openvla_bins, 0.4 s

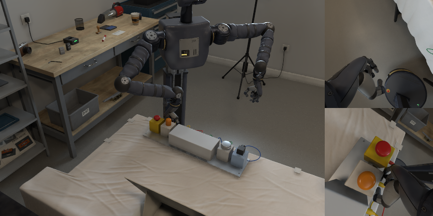R 68 113 1723, 35 92 16, -69 14 71, 10, tips 16 29 106, 19 64 108, 6 44 65, -10 42 58, -22 41 52. L 541 -58 1825, -61 58 54, -73 -67 -10, 11, tips 17 -29 106, 17 -66 108, 6 -43 74, -10 -40 66, -22 -39 60. Base. Camera 1081, 0 -83 -55

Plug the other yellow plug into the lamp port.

127 123 127 128 128 128 30 128 129 128 128 126 128 128 128 132 128 128 131 129 127 130 128 128 128 128 128 128 30 128 128 128 128 128 128 128 128 128 128 128 128 128 128 128 128 128 128
